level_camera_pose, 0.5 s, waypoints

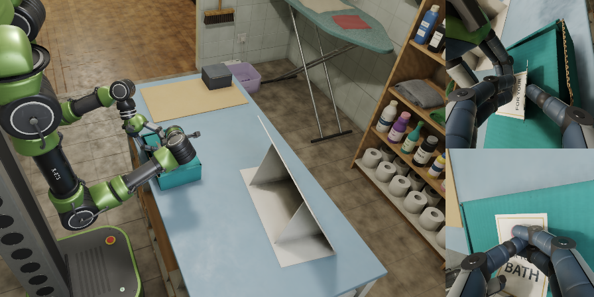R -116 938 975, -3 86 51, 36 48 -80, 0, tips 0 2 141, 12 0 144, -12 -4 142. L -179 916 962, 78 52 -36, -62 73 -29, 14, tips 0 16 145, 12 -15 147, -12 -16 146. Base. Camera 1025, 4 69 72, 100 -6 0
R471735494497586551536548420000t500500500i500500500m500500500 L455729490578552464438573471014t500500500i500500500m500500500 B500500500

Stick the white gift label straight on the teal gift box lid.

R471737494497587550536547420000t500521486i500483489m500486491 L453730489576554464436571470015 B501500500
